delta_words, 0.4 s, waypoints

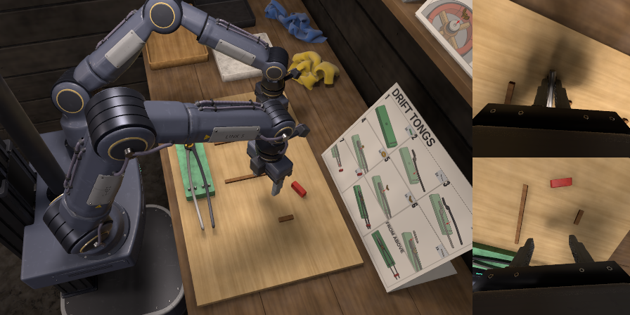R 81 802 506, 0 100 0, 59 0 -80, 63. L 109 900 797, 0 100 0, 51 0 -86, 11. Base. Camera 927, 1 81 58, 100 -1 0

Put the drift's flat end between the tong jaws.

L left 2 up 33 ccw 1 close 11 B500500500
